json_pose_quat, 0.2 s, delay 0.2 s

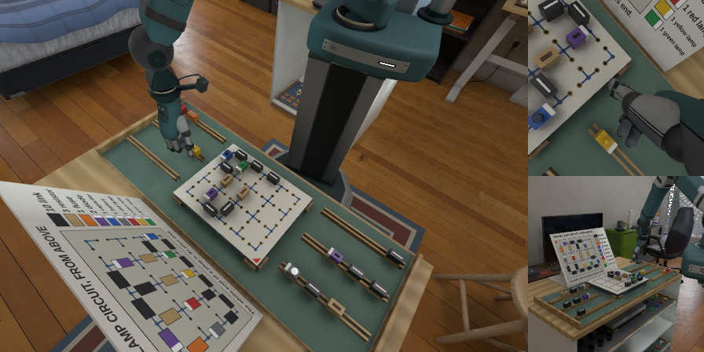R 430 -280 104, -59 10 -80, 79 -13 -60, 0, tips 65 95 80, 23 69 99, 5 72 105. Base. Camera 785 68 599, -53 -20 -83, -43 90 5
{"arm": {"position": [0.430, -0.280, 0.104], "rotation": [0.243, -0.725, -0.611, 0.205], "gripper": 0.000, "thumb": [0.065, 0.095, 0.080], "index": [0.023, 0.069, 0.099], "middle": [0.005, 0.072, 0.105]}, "base": [0.000, 0.000, 0.000]}

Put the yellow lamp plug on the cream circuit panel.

{"arm": {"position": [0.428, -0.285, 0.084], "rotation": [0.248, -0.738, -0.595, 0.199]}}
